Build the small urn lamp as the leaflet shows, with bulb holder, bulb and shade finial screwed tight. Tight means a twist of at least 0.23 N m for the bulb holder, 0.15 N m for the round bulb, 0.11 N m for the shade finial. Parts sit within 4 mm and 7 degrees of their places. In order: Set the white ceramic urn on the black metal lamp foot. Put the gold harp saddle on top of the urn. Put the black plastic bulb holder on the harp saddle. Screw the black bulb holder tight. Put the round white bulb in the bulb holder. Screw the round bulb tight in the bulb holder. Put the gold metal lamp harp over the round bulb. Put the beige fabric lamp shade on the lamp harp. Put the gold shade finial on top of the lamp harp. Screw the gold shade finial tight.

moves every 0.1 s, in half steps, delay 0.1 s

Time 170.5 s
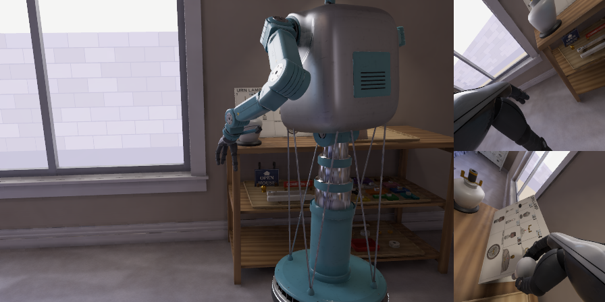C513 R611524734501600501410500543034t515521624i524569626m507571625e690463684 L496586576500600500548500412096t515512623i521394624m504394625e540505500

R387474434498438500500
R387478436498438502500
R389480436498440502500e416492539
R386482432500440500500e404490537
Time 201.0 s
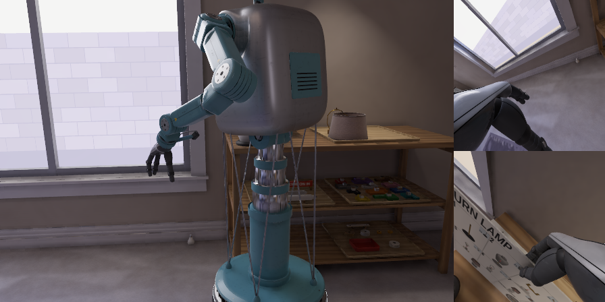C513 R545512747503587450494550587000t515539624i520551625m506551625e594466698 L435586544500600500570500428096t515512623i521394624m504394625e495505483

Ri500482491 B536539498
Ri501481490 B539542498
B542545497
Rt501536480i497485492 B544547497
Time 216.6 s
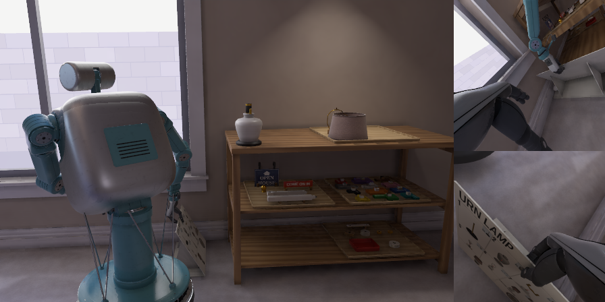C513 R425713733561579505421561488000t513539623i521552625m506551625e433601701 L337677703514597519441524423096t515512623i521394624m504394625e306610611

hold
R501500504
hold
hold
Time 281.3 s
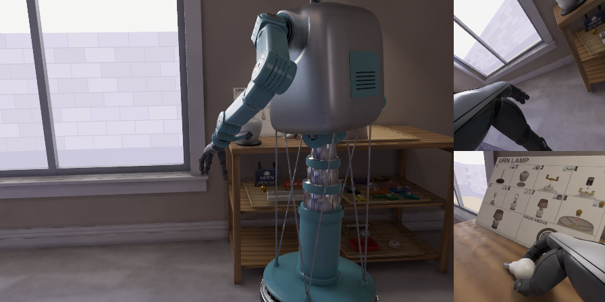C513 R584582716447584487476500597041t515516624i524569626m506574626e654536637 L485588553500600500564500423096t515512623i521394624m504394625e527500481

Rt501509499
Rt500507499
Ri499497499m500497499
R500498500t501507499i499496499m500496499
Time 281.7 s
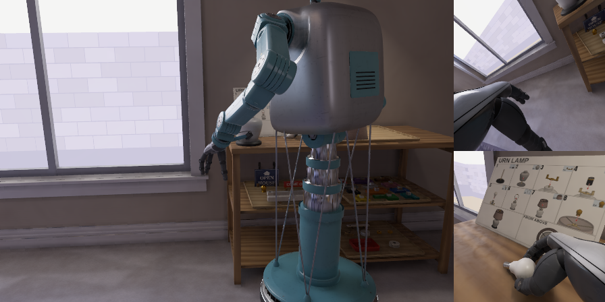C513 R584582716447584487476500597038t515519624i524571625m507573625e654536637 L485588553500600500564500423096t515512623i521394624m504394625e527500481

R500494500t501508499m500495499
R500486498
R499474496
R497460492
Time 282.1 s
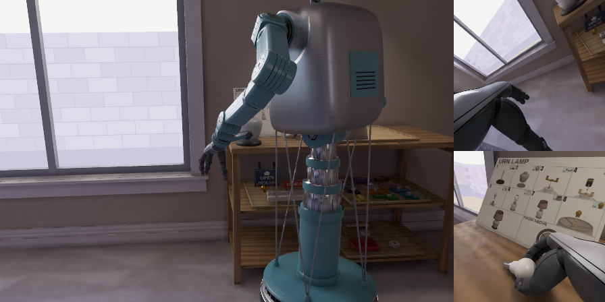C513 R584579715447584487476500597037t515519624i524570625m506572625e655536637 L485588553500600500564500423096t515512623i521394624m504394625e527500481

R494446489
R492436485
R490430483
R490432481t501509499i500496500
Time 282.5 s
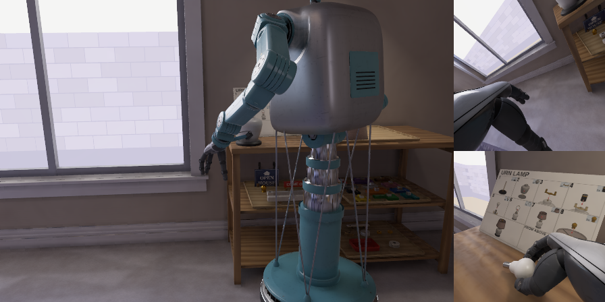C513 R583568713447584487476500597037t515519624i524570625m506572625e656535636 L485588553500600500564500423096t515512623i521394624m504394625e527500481

R492438483t501510499i500495500m500495499
R494452485t501511498m500494498
R495470491i499495499
R498486496
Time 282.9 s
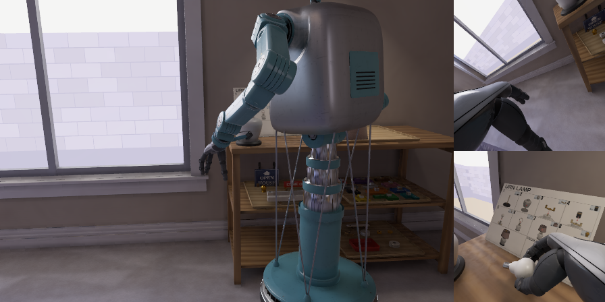C513 R581556709447584487476500597037t515520624i524570626m507572625e657535637 L485588553500600500564500423096t515512623i521394624m504394625e527500481

hold
hold
hold
R498496498504496499500
R496488497508490499500
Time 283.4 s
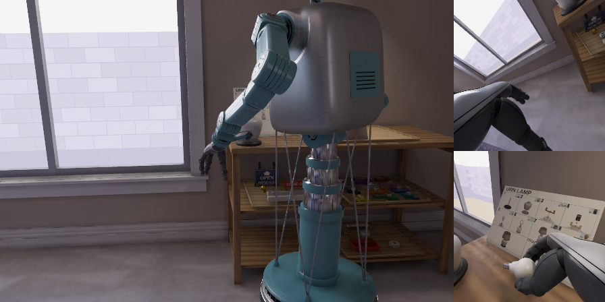C513 R581555709447584487476500597037t515519624i524570626m507572625e657535637 L485588553500600500564500423096t515512623i521394624m504394625e527500481

R491478493514482498500
R489470489520474497500
R484462488526466497500e523482519
R482456486530462496500
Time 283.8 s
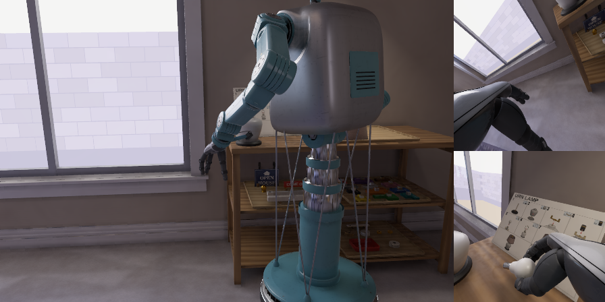C513 R579550708451586490461489592037t515519624i524570626m507572625e661532640 L485588553500600500564500423096t515512623i521394624m504394625e527500481

R478452483532460496500
R473454479531460494500
R469456478532460496500
R467458476532460496500
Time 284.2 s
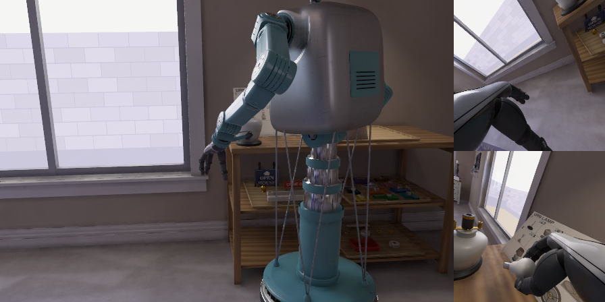C513 R574540704456590496437472572037t515519624i524570626m507572625e666527648 L485588553500600500564500423096t515512623i521394624m504394625e527500481

R462456475532460496500
R460458475532460496500
R456460475532460496500
R456462473532460496500
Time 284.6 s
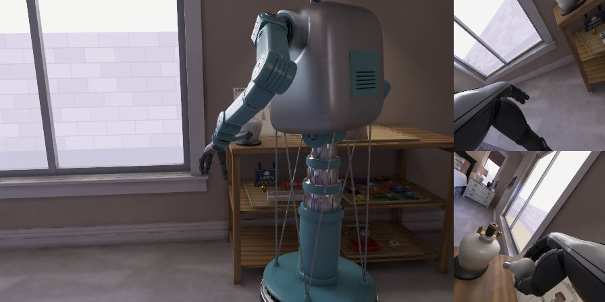C513 R566532699459591506418461542037t515519624i524570626m507572625e666521658 L485588553500600500564500423096t515512623i521394624m504394625e527500481

R454464474532460496500
R452468474532460496500
R450468474532460496500
R450470472532460496500
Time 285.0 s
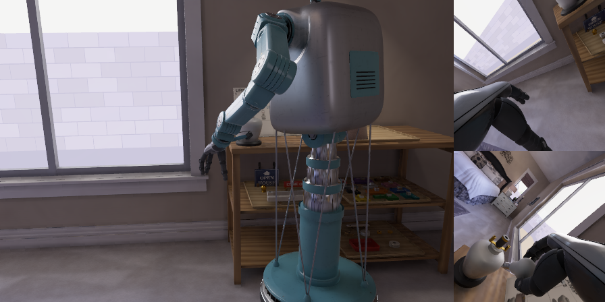C513 R556524694460590516409458507037t515519624i524570626m507572625e661517670 L485588553500600500564500423096t515512623i521394624m504394625e527500481

R448472474532460496500e449492545
R449476476530460496500e445494541
R451480476530460496500e445492539
R455484478532460496500e446490535
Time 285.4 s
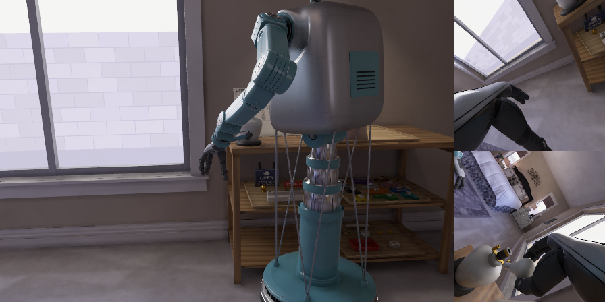C513 R545519689457587524411464472037t515519624i524570626m507572625e650515679 L485588553500600500564500423096t515512623i521394624m504394625e527500481

R455488480532460496500
R455492480532460496500
R455496482532462496500
R458500483530464496500
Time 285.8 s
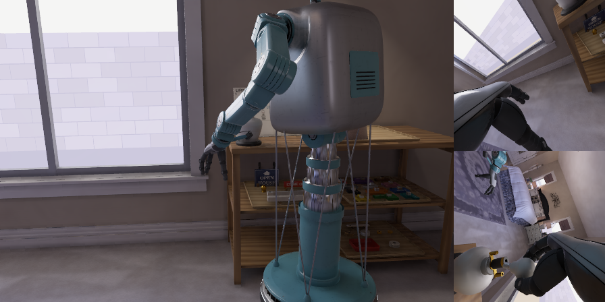C513 R536517685452582531423477440037t515519624i524570626m507572625e638513685 L485588553500600500564500423096t515512623i521394624m504394625e527500481

R460506485526466495500
R462510487524470495500
R466512490520476497500
R473510493514482498500
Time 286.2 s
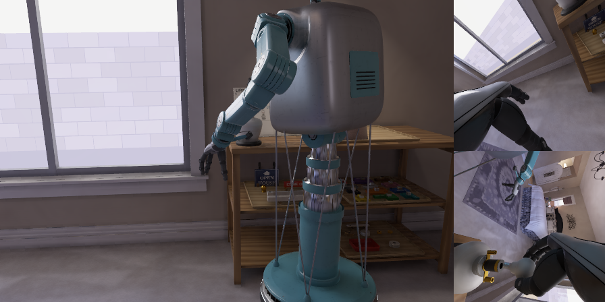C513 R527518682447578534439493421037t515519624i524570626m507572625e628511688 L485588553500600500564500423096t515512623i521394624m504394625e527500481

R483508494508490499500
R492506497504494499500
R496502499
R496500501
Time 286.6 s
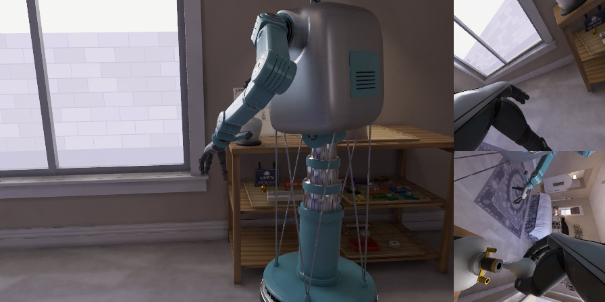C513 R524519681445576534445498416037t515519624i524570626m507572625e625511688 L485588553500600500564500423096t515512623i521394624m504394625e527500481

hold
hold
hold
R500504500t502510499i499495499
R498506502
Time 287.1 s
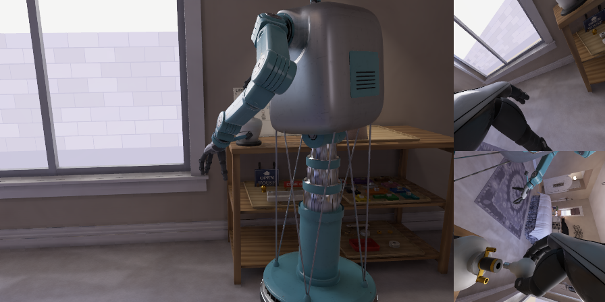C513 R523519681445576534445498416037t515519624i524570626m507572625e625511688 L485588553500600500564500423096t515512623i521394624m504394625e527500481

R499510504502500500500
R499512504
R499512504
R498510502
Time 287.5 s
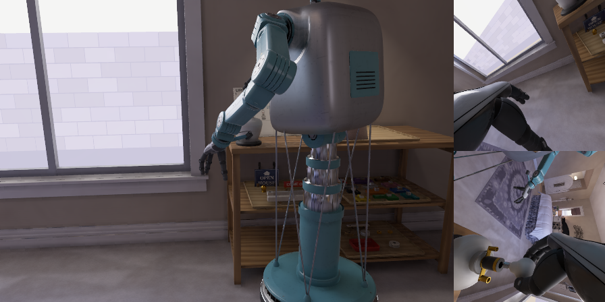C513 R523522682445576535445499416037t516519625i524570626m507572625e625512687 L485588553500600500564500423096t515512623i521394624m504394625e527500481

R500508500
R500506498
R500504500
hold
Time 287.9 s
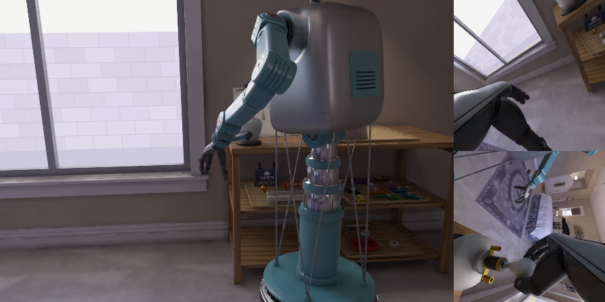C513 R523523682445576535445499416037t516519625i524570626m507572625e626512687 L485588553500600500564500423096t515512623i521394624m504394625e527500481

hold
hold
Rt500511498m500495499
R500502500
R500504500
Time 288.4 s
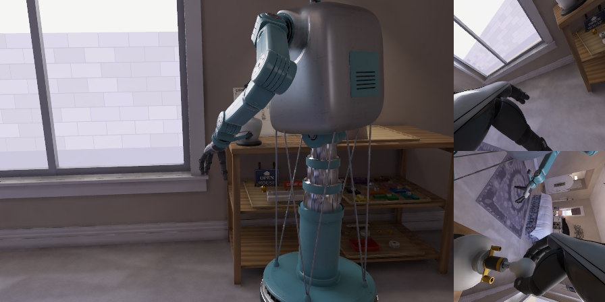C513 R523523682445576535445499416037t516519624i524570626m507572625e626513687 L485588553500600500564500423096t515512623i521394624m504394625e527500481

R500506500t500509499i499496499m500496499
Rt500507499
R500504502
Ri500496499
